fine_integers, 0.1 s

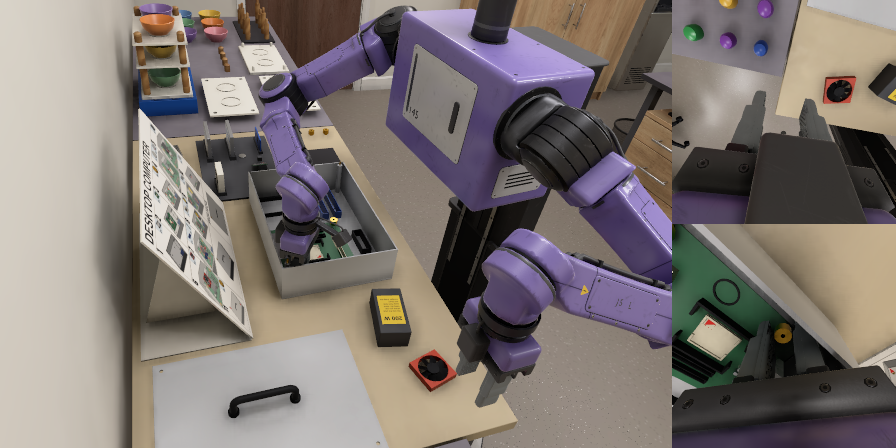R 384 12 28, 0 0 -100, 64 77 0, 24. L 280 420 170, 0 0 -100, -7 -100 0, 40. Base. Camera 652 685 740, -35 -70 -62, -92 39 8
38384,1154,2849,-10601,-29539,-3,2363,27956,41971,17025,31386,-1077,28,3976,0,0,0

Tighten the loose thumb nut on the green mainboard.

38368,1148,2830,-10520,-29554,21,3070,27986,41985,17008,31368,-1100,24,3976,-1,0,-1
